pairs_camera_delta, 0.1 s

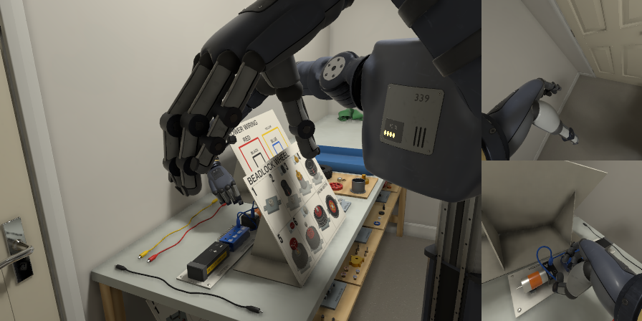R 0 134 1261, 49 82 28, 20 20 -96, 13, tips 17 27 107, 17 67 108, 6 43 74, -10 40 66, -21 39 60. L 7 -3 326, 5 95 31, 89 -18 42, 96, tips 15 12 123, 21 -106 124, 4 -106 125, -13 -107 122, -28 -104 102. Camera 600, -4 -95 -31

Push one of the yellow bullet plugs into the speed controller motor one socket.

R: position x=-6 y=-2 z=+4 rotation rx=-1.8 ry=-9.3 rz=+1.0 grip=+1 thumb thumb_x=+0 thumb_y=+0 thumb_z=+0 index index_x=+0 index_y=+0 index_z=+0 middle middle_x=+0 middle_y=+0 middle_z=+0 ring ring_x=+0 ring_y=+0 ring_z=+0 little little_x=+0 little_y=+0 little_z=-1 | L: position x=+0 y=+0 z=+0 rotation rx=+0.0 ry=-0.1 rz=+0.0
